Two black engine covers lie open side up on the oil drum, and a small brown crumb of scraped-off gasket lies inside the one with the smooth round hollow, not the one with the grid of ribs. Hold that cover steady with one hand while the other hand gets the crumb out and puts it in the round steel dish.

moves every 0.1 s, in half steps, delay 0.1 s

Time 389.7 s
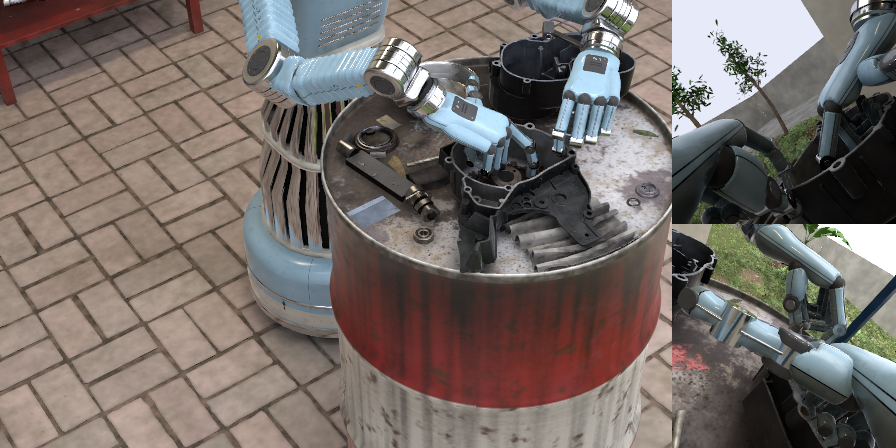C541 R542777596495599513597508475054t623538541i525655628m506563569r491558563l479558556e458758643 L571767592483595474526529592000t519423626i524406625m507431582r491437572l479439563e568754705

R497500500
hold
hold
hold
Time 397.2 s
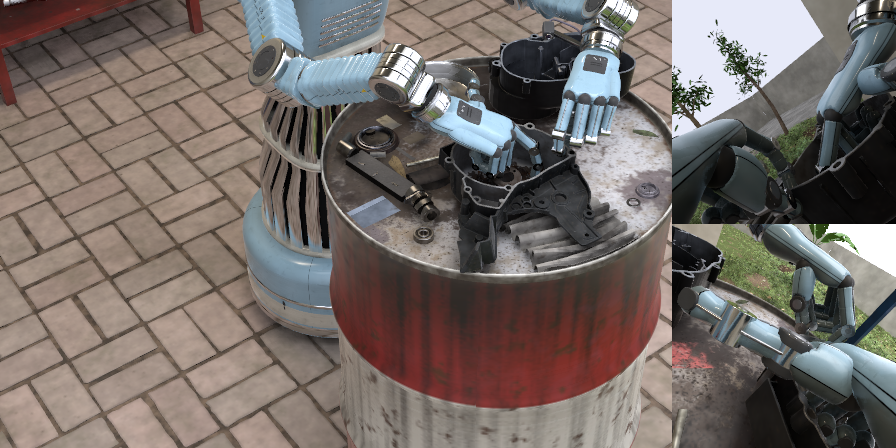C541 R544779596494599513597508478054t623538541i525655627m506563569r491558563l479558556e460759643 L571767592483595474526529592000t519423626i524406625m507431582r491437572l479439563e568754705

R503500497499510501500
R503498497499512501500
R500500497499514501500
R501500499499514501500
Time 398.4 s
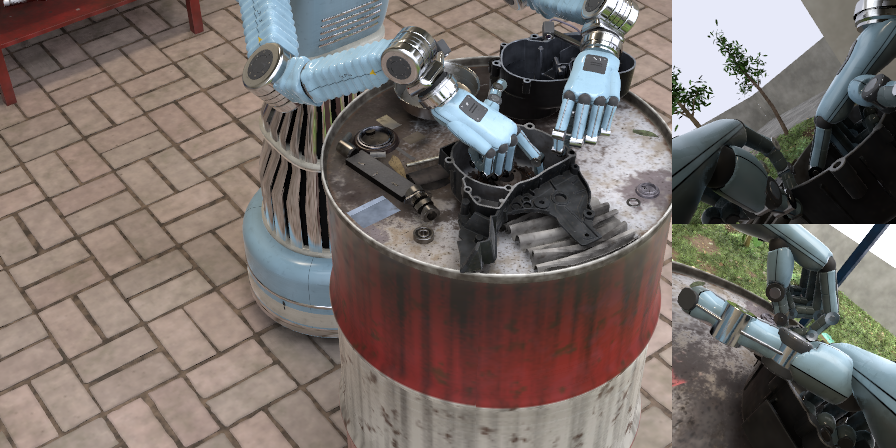C541 R546779595495599513584512447054t623538541i525655627m506563569r491558563l479558556e458761643 L572767592483595474526529592000t519423626i524406625m507431582r491437572l479439563e568754705

R501498501499516501500
R501498501499514501500e499494499
R501498504499514501500
R500498503500514503500
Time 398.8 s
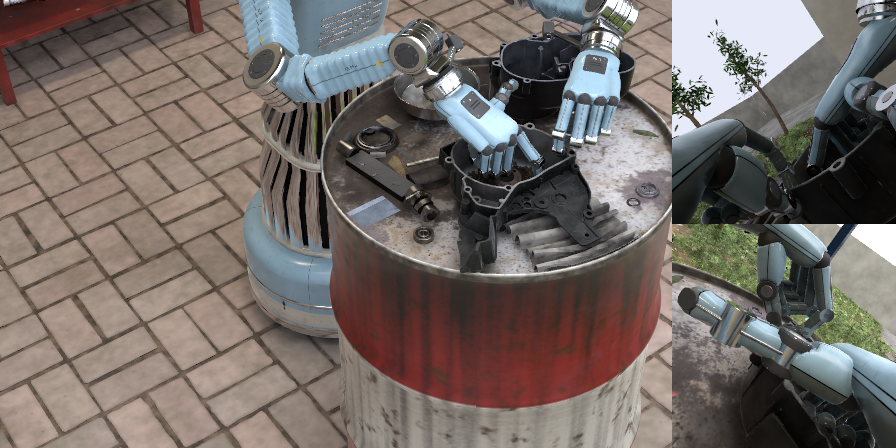C541 R546779595495599513576512436054t623538541i525655627m506563569r491558563l479558556e458760643 L572767592483595474526529592000t519423626i524406625m507431582r491437572l479439563e568754705

R500500500500512503500
R499498499499512501500
R496498498499510501500
R495498497
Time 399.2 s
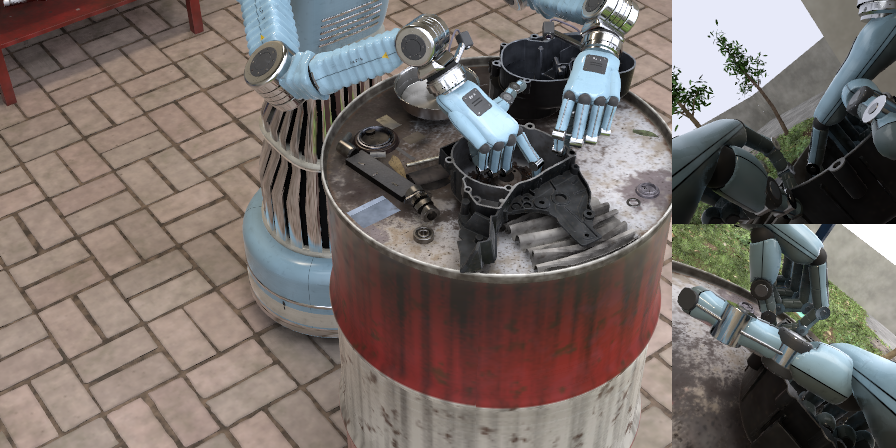C541 R546779595495599512569512429054t623538541i525655627m506563569r491558563l479558556e459760643 L571767592483595474526529592000t519423626i524406625m507431582r491437572l479439563e568754705

R494498497500504503500
R494500497
R493500495500502500500i499499501
R490500495
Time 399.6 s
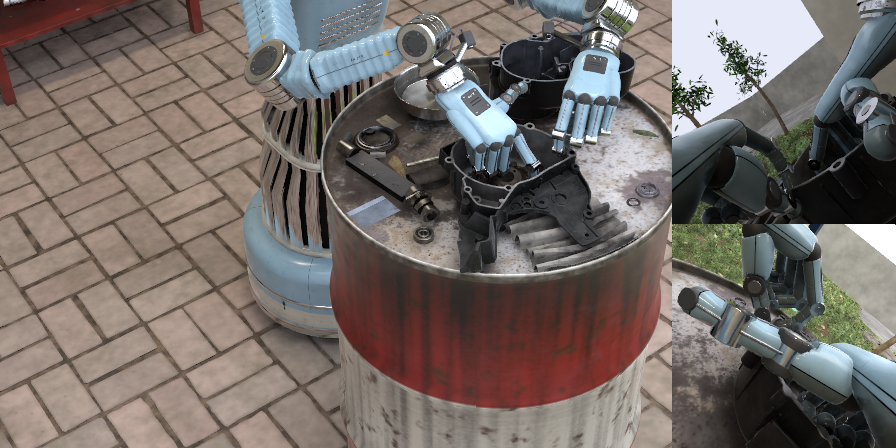C541 R545779595494599512568513427054t623538541i525655627m506563569r491558563l479558556e458760643 L572767592483595474526529592000t519423626i524406625m507431582r491437572l479439563e568754705

hold
hold
hold
R499472499500498500500i500499500
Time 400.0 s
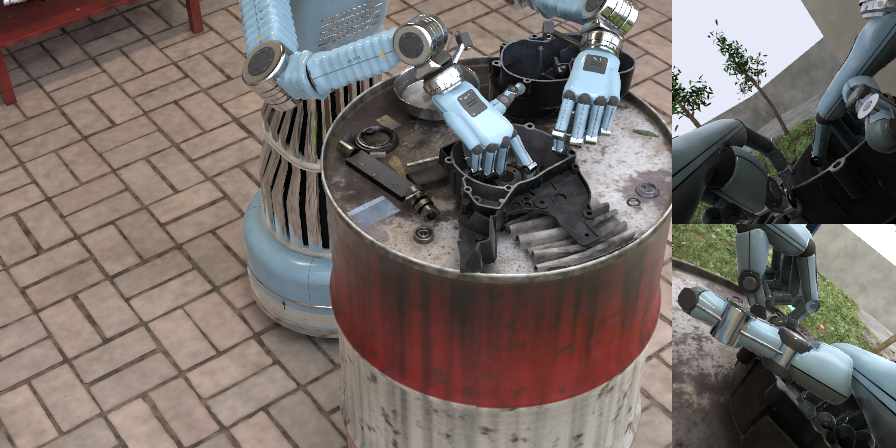C541 R544779594495599512567513427054t623538541i524655628m506563569r491558563l479558556e458760643 L571767592483595474526529592000t519423626i524406625m507431582r491437572l479439563e568754705

R499444496500494500500
R499428496501490499500i501500499
R497430494501488499500
R497440494499490499500
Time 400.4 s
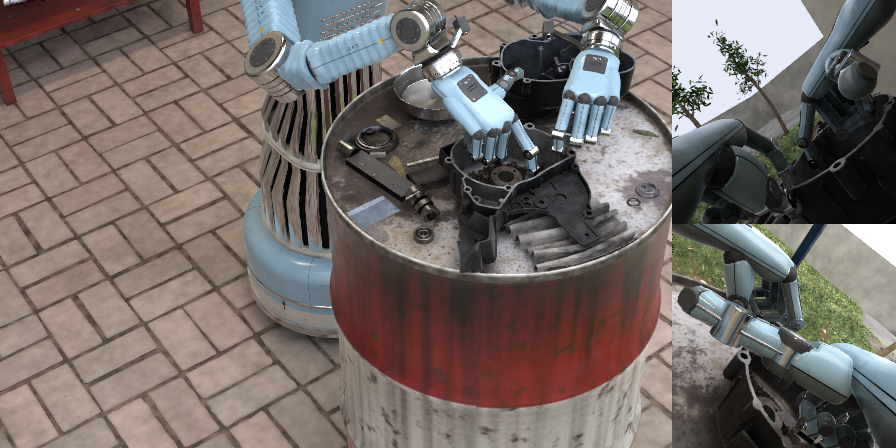C541 R544767593494599513571513431054t623538541i525654627m506563569r491558563l479558556e460752642 L571767592483595474526529592000t519423626i524406625m507431582r491437572l479439563e568754705

R497454497499492499500i500501500
R499474499
R500490500
hold
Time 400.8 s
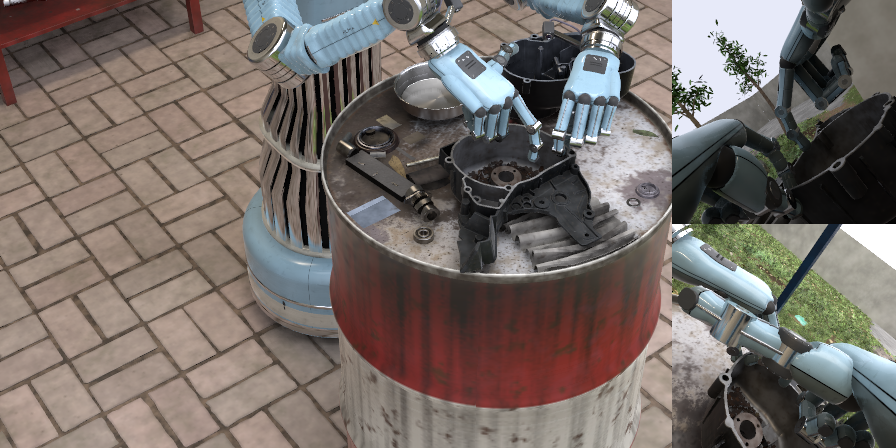C541 R543759592495599512575512434054t623538541i525656627m506563569r491558563l479558556e462748642 L571767592483595474526529592000t519423626i524406625m507431582r491437572l479439563e568754705

hold
R500524503500508500500
R498550504500516503500
R500566506500518503500
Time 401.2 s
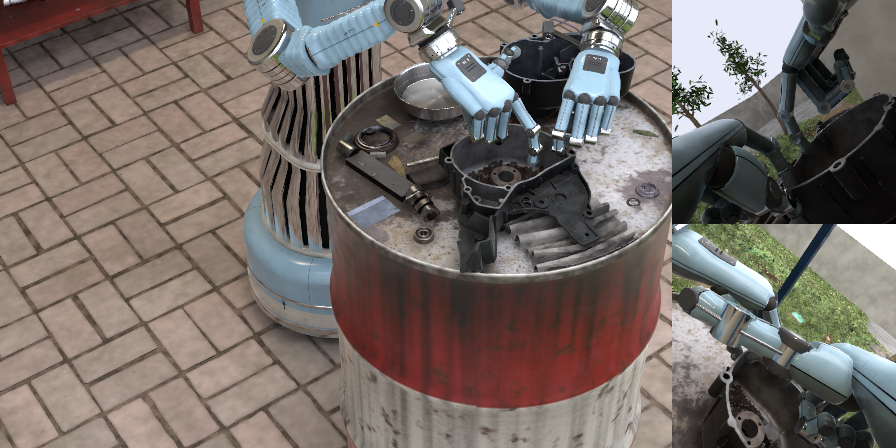C541 R543766592494599513569513429054t623538541i525656627m506563569r491558563l479558556e461751642 L572767592483595475526529592000t519423626i524406625m507431582r491437572l479439563e568754705

R501562507499516501500
R501552507499512501500
R500538506499508501500
R500522503
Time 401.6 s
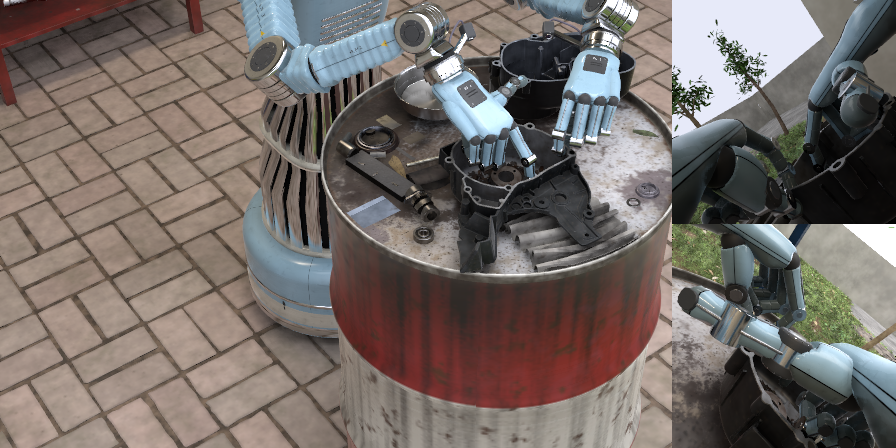C541 R544776593495599512563513423054t623538541i525656627m506563569r491558563l479558556e459758643 L572767592483595474526529592000t519423626i524406625m507431582r491437572l479439563e568754705

R499510501
R499504501
R499504501
R500504500
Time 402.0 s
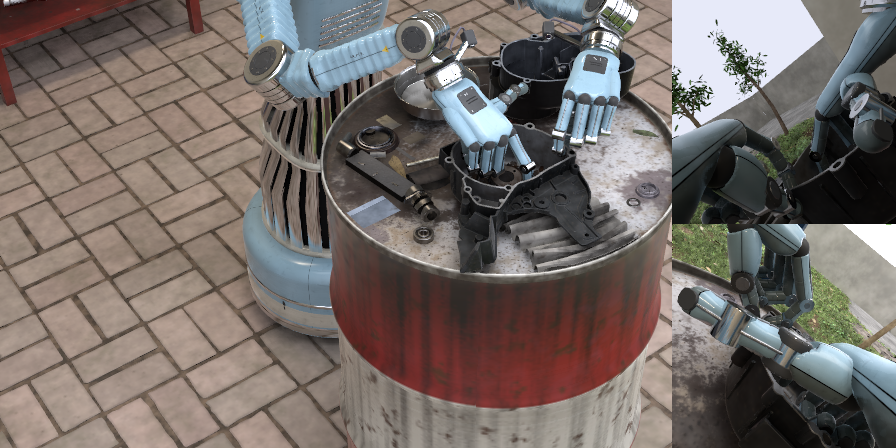C541 R543778594495599512563513423054t623538541i525656627m506563569r491558563l479558556e458760643 L571767592483595474526529592000t519423626i524406625m507431582r491437572l479439563e568754705

R501504501
R500504503
hold
R497498503504500502500i500499501
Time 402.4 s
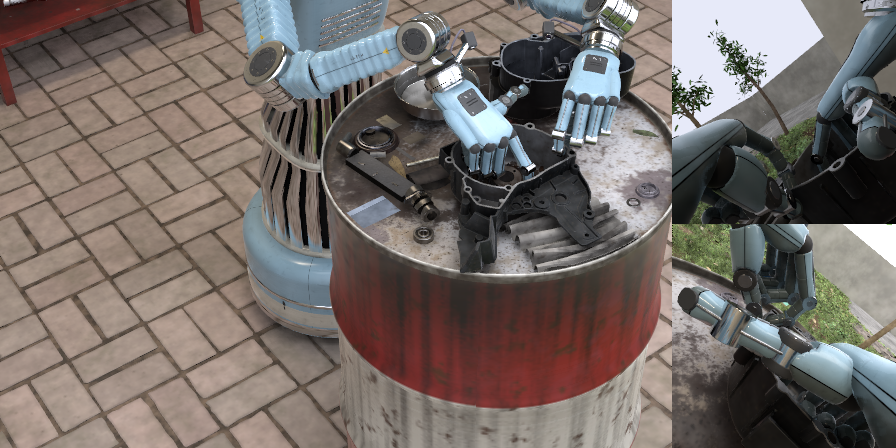C541 R544779594495599512563513423055t623538541i525656627m506563569r491558563l479558556e458760643 L571767592483595474526529592000t519423626i524406625m507431582r491437572l479439563e568754705

R496496504506498503500
R496496504504498504500i499497502
R496496504504498504500i499496502
R497496506506498503500i499495502
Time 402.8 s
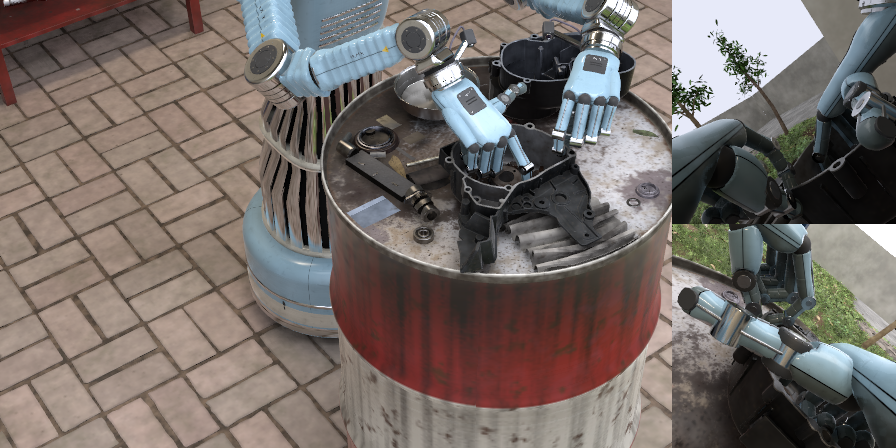C541 R543778594492599515564516425054t623538541i524656628m506563569r491558563l479558556e459758643 L571767592483595474526529592000t519423626i524406625m507431582r491437572l479439563e568754705

R496496504507498505500i500495501
R496496504505500506500i501497500
R498496504505500506500i502499499
R498498504i502502499
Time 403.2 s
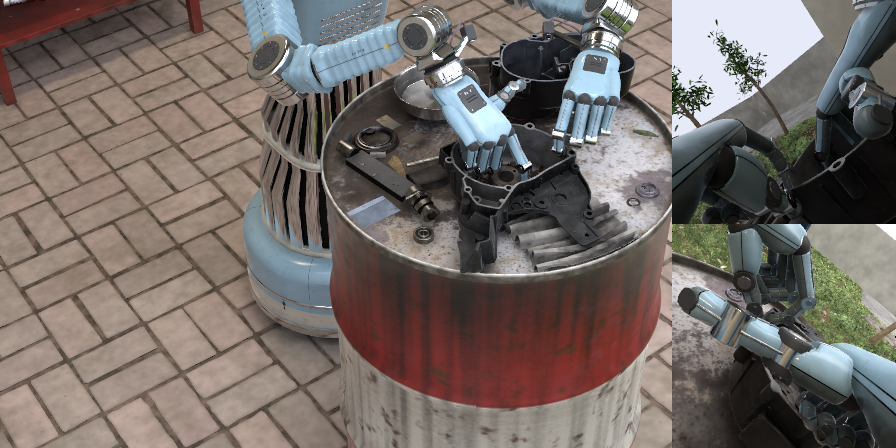C541 R542777595489598519563522426053t623538541i525653628m506563569r491558563l479558556e461756643 L571767592483595474526529592000t519423626i524406625m507431582r491437572l479439563e568754705

Ri502504499m501500499
Ri501505499
Ri500505499m501499499
R500498500i498503500
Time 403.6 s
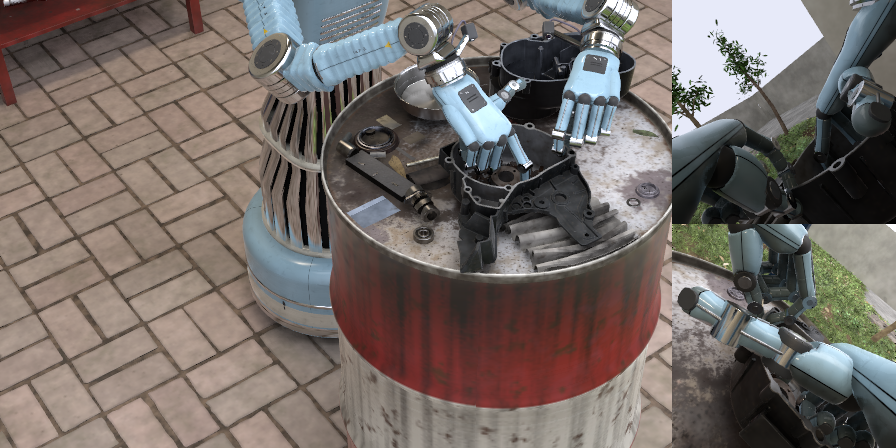C541 R542777595488597520563522426056t623538541i527658626m507563569r491558563l479558556e461756643 L571767592483595474526529592000t519423626i524406625m507431582r491437572l479439563e568754705

R500492497503500503500i496499501m499498499
R502486496508500506500i496494502
R497486494510502508500i499495501m499500500
R493492493508502509500i501498501m500501501
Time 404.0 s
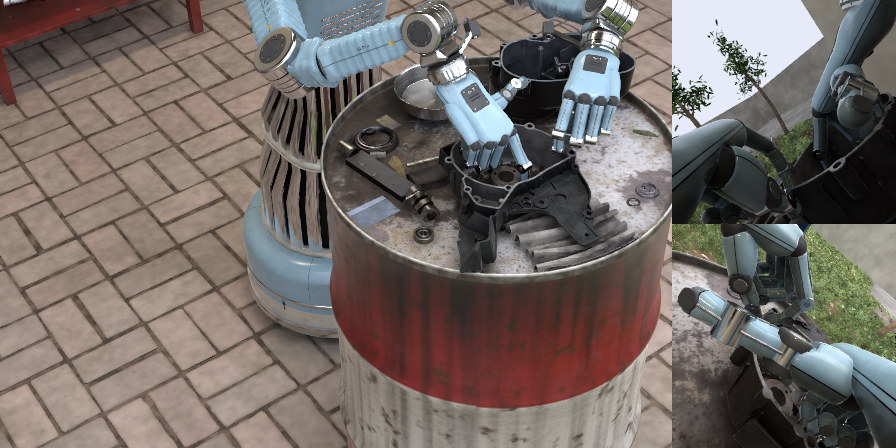C541 R542775595485596525562528427053t623538541i523655628m506561568r491558563l479558556e465752643 L572767592483595474526529592000t519423626i524406625m507431582r491437572l479439563e568754705

R493498495505502506500i502500500
R497500500
R499504501
R499504501
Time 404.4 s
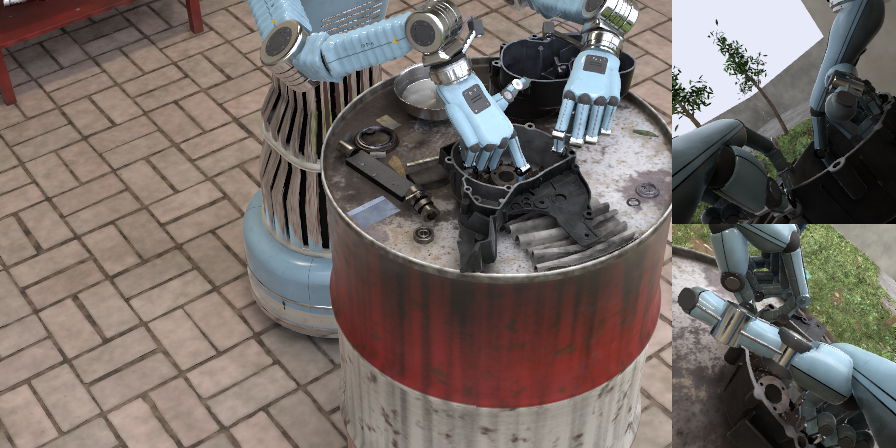C541 R541775594483595527561532427054t623538541i524655628m506562569r491558563l479558556e466751643 L572767592483595474526529592000t519423626i524406625m507431582r491437572l479439563e568754705

R501502504
R505500506
R508500506i500501500
R508498506
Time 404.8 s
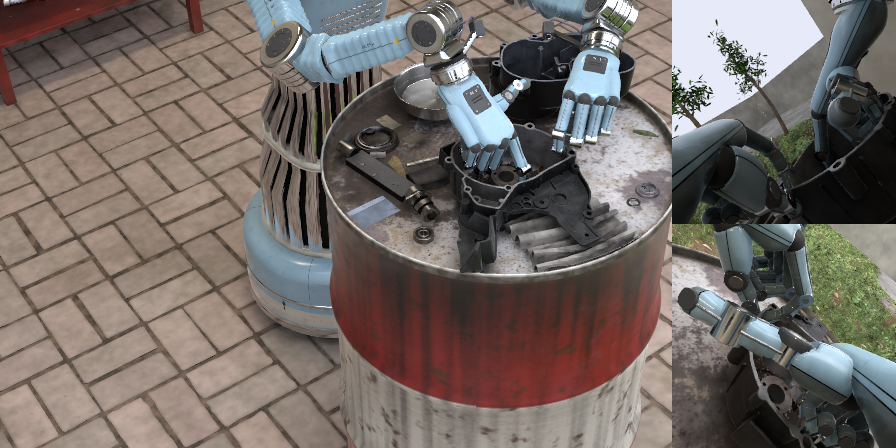C541 R542776595483595527560532427054t623538541i524655628m506562569r491558563l479558556e467751643 L571767592483595474526529592000t519423626i524406625m507431582r491437572l479439563e568754705

R504498504500494500500i501501499
R503500503500488497500
R501500501500486497500
R501500501500486497500
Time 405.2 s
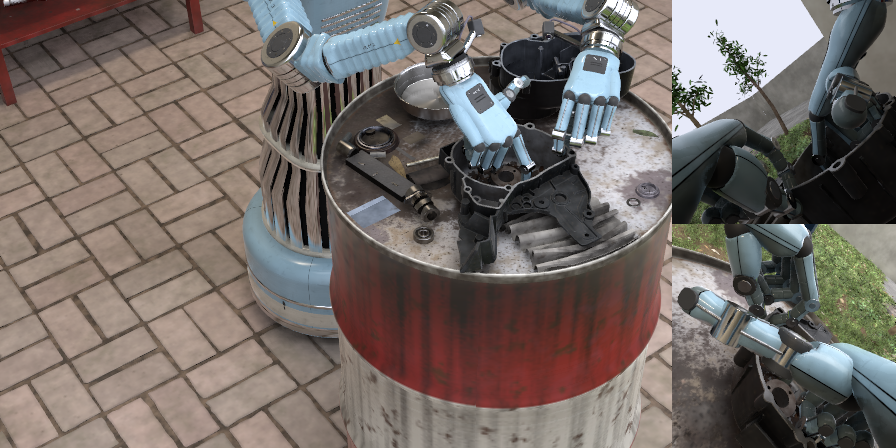C541 R542776595482595526566531432054t623538541i525656627m506562569r491558563l479558556e467752643 L571767592483595474526529592000t519423626i524406625m507431582r491437572l479439563e568754705

R499500499500482497500
R496500498500478494500
R497500497500476494500
R497500497500476497500i499499501
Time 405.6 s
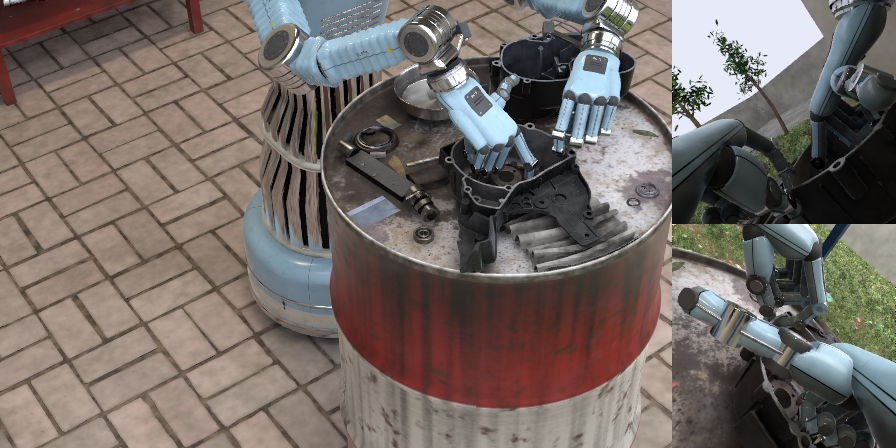C541 R542776595481595523577529443054t623538541i525656627m506562569r491558563l479558556e465752643 L571767592483595474526529592000t519423626i524406625m507431582r491437572l479439563e568754705

R497500497500476497500
R497498497502476496500
R499498496502474496500
R500500497502476496500
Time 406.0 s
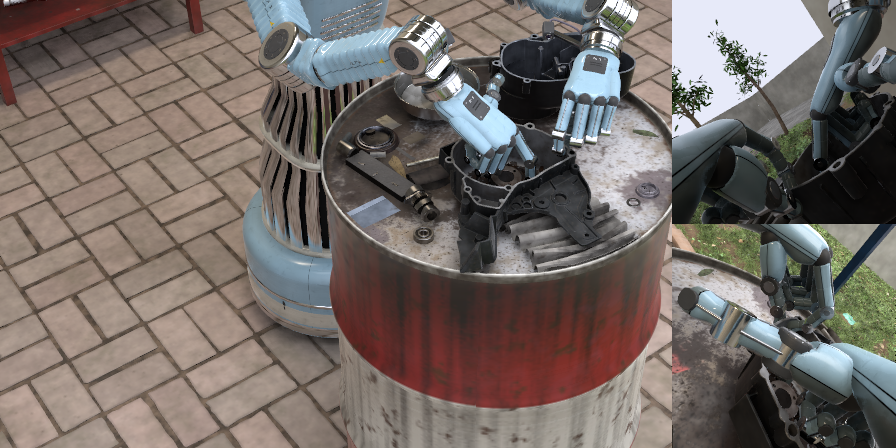C541 R542776594479596520587527459054t623538541i524655628m506562569r491558563l479558556e467751643 L571767592483595474526529592000t519423626i524406625m507431582r491437572l479439563e568754705

R499500499501478499500
R497498500501482499500
R500500500500482497500i501500500
R499500499500484497500
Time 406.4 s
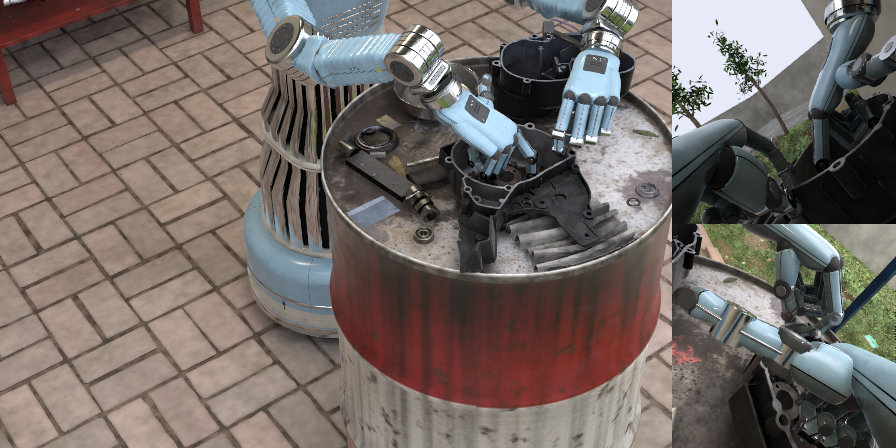C541 R541776593478596517593526473054t623538541i524655628m506562569r491558563l479558556e469748644 L571767592483595474526529592000t519423626i524406625m507431582r491437572l479439563e568754705

R500498500500490500500
hold
R499500501
hold
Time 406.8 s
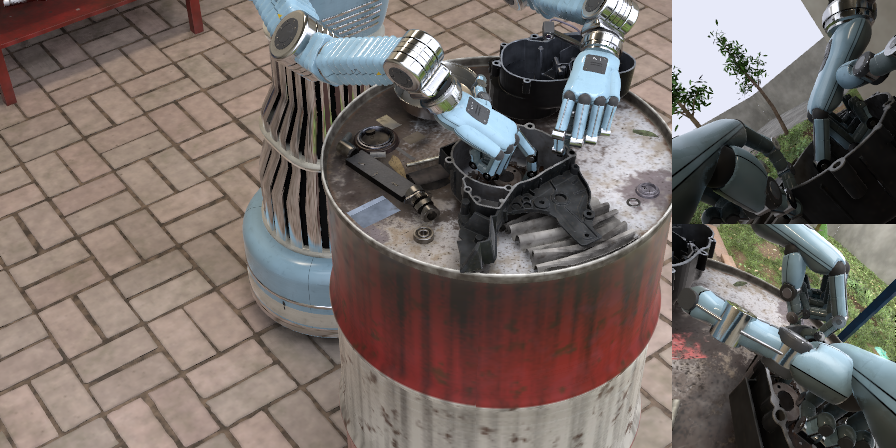C541 R541776593478596516594526478054t623538541i525655628m506562569r491558563l479558556e471747644 L572767592483595474526529592000t519423626i524406625m507431582r491437572l479439563e568754705

R500496500500502500500
R501478499500508500500i499500500
R501458499499514499500
R501450501497522500500
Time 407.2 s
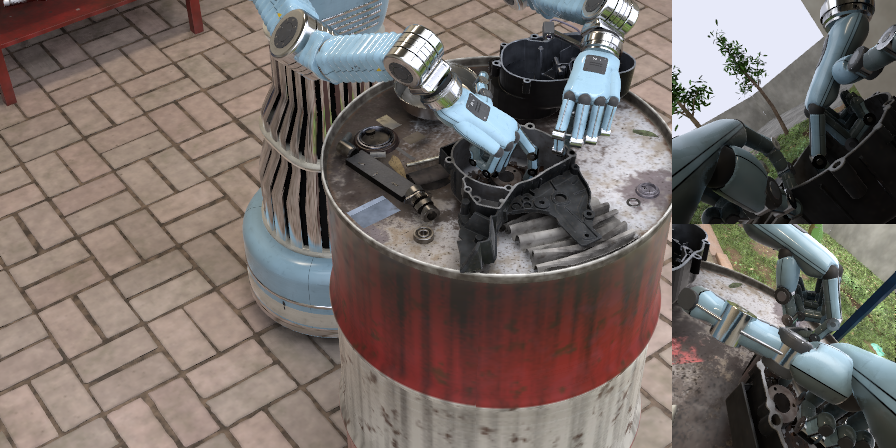C541 R542770593479596518592525470054t623538541i524655628m506562569r491558563l479558556e470745644 L571767592483595474526529592000t519423626i524406625m507431582r491437572l479439563e568754705

R503456506497526500500e482490495
R504462507497528500500
R504466507497528500500
R505472509496528501500
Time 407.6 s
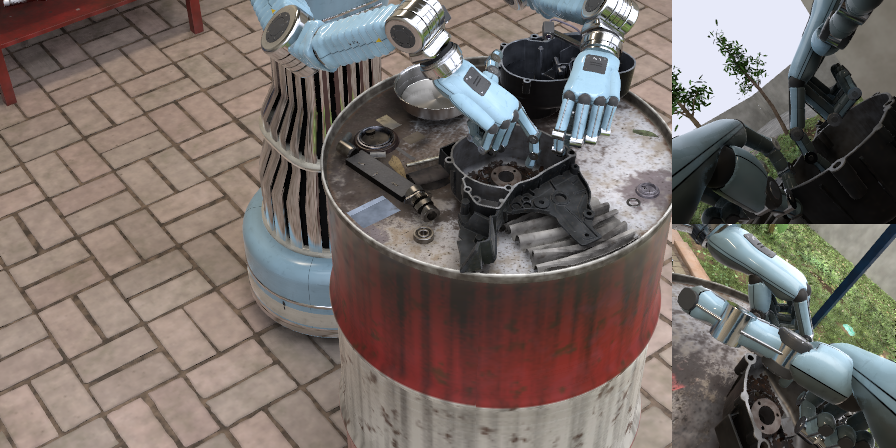C541 R543763594483597519585524453054t623538541i524655628m506562569r491558563l479558556e467743643 L571767592483595474526529592000t519423626i524406625m507431582r491437572l479439563e568754705

R505476509496526501500
R505478509497526500500
R507478507497526500500
R507482507497520500500
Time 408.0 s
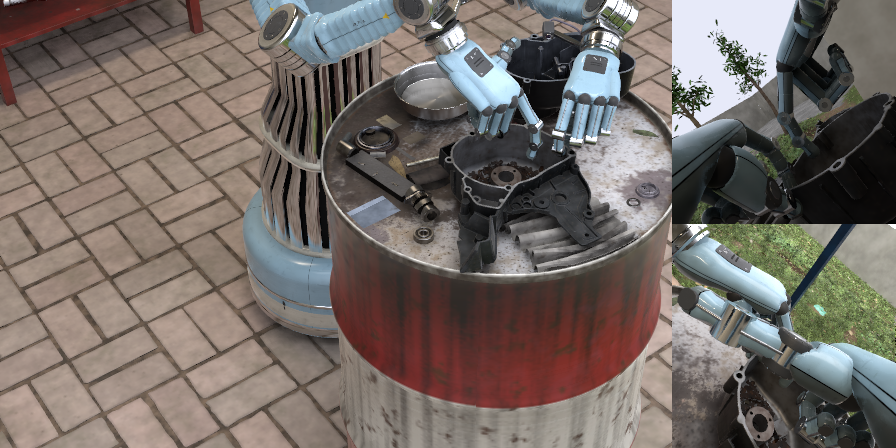C541 R544758595486597520573523436054t623538541i524655628m506562569r491558563l479558556e467742643 L571767592483595474526529592000t519423626i524406625m507431582r491437572l479439563e568754705

R504486507499514501500
R501492504499508501500
hold
hold
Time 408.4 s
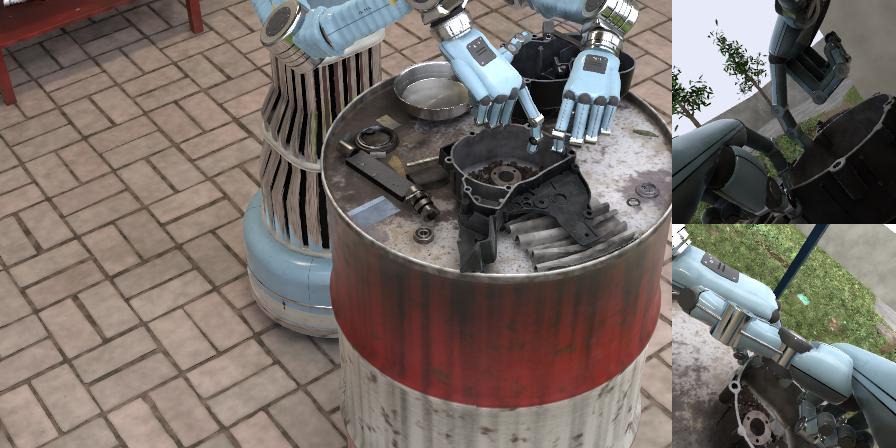C541 R545756596487597520568523430054t623538541i524655628m506562569r491558563l479558556e468742643 L571767592483595474526529592000t519423626i524406625m507431582r491437572l479439563e568754705

Ri501497500
Ri502490503
Ri503487504
Ri501487504
Ri500487503
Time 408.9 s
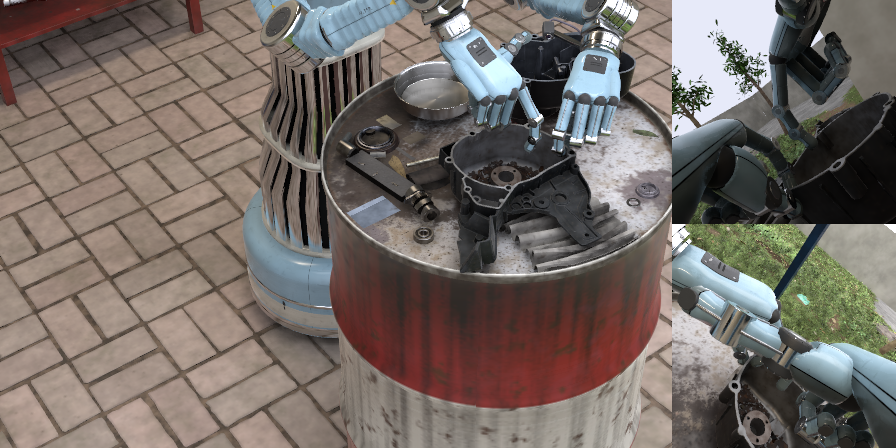C541 R545756596487597520568523431049t623538541i527644631m506562569r491558563l479558556e468742643 L571767592483595474526529592000t519423626i524406625m507431582r491437572l479439563e568754705

Ri499489502
Ri499492501
Ri500494500
Ri500496499
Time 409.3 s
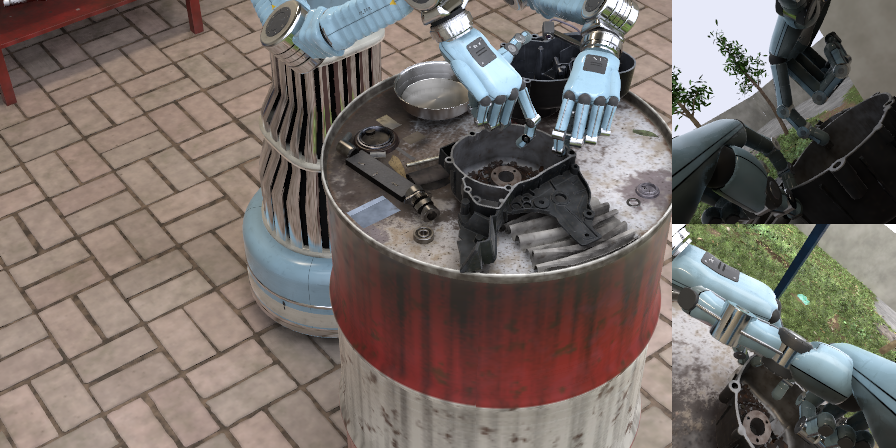C541 R545756596487597520568523431042t623538541i526632633m506562569r491558563l479558556e468742643 L571767592483595474526529592000t519423626i524406625m507431582r491437572l479439563e568754705

Ri500496499
Ri499497499
Ri499496499
Ri500499498
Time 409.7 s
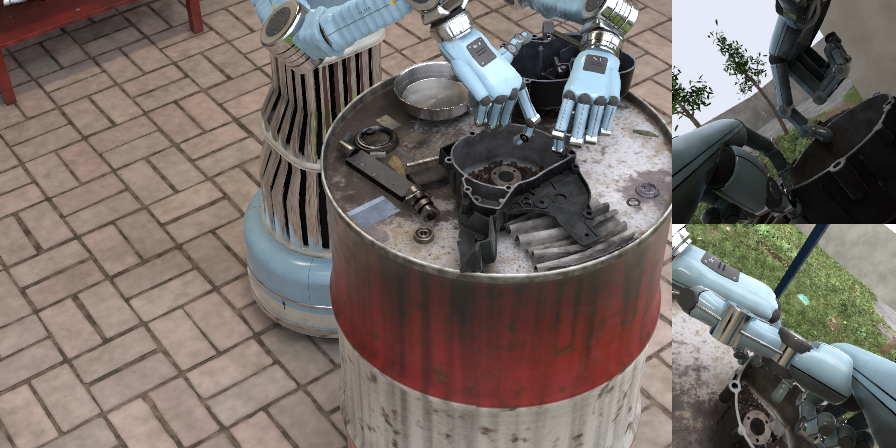C541 R545756596487597520568523431040t623538541i525627632m506562569r491558563l479558556e468742643 L571767592483595474526529592000t519423626i524406625m507431582r491437572l479439563e568754705

Ri500497499
Ri500496499
Ri500495499
Ri500496498
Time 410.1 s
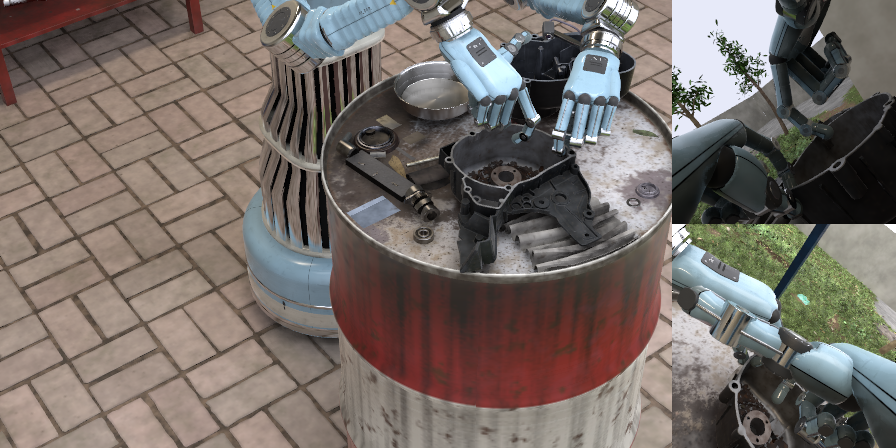C541 R545756596487597520568523431038t623538541i525623630m506562569r491558563l479558556e468742643 L571767592483595474526529592000t519423626i524406625m507431582r491437572l479439563e568754705

Ri500497498
Ri500497498
hold
hold
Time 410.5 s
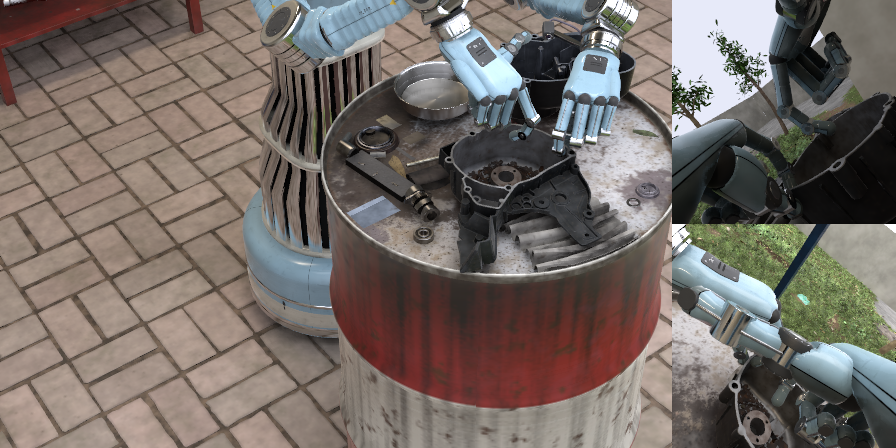C541 R545756596487597520568523431036t623538541i525618628m506562569r491558563l479558556e468742643 L571767592483595474526529592000t519423626i524406625m507431582r491437572l479439563e568754705

hold
R509508498497508500500
R519518497496518498500
R524524497493522498500
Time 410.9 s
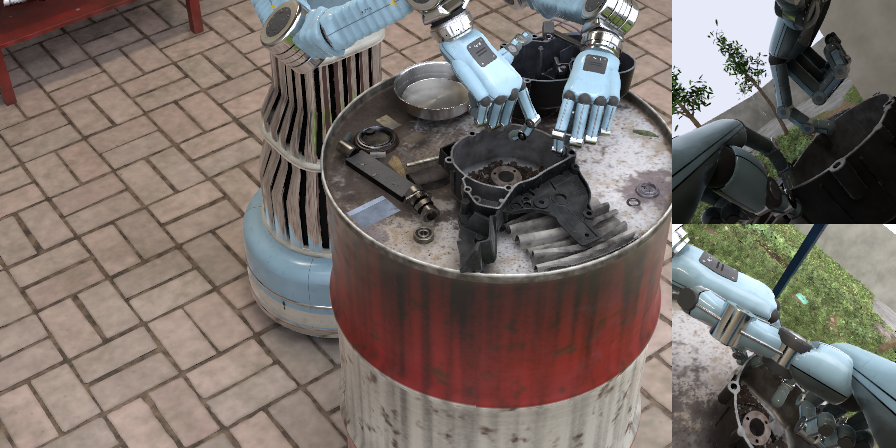C541 R546758596488597519565522428035t623538541i525617627m506562569r491558563l479558556e469743643 L571767592483595474526529592000t519423626i524406625m507431582r491437572l479439563e568754705

R526526496492524500500
R524534500493526498500
R517542504494526500500
R511550506493522501500
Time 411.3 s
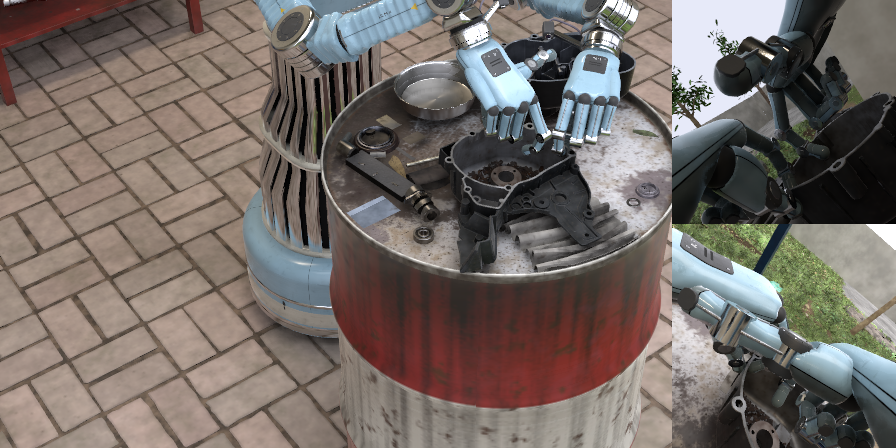C541 R552766595493598516548517414035t623538541i525617627m506562569r491558563l479558556e472747644 L571767592483595474526529592000t519423626i524406625m507431582r491437572l479439563e568754705

R508552506494516500500
R505546506497510500500
R503536503
R500522503500502500500
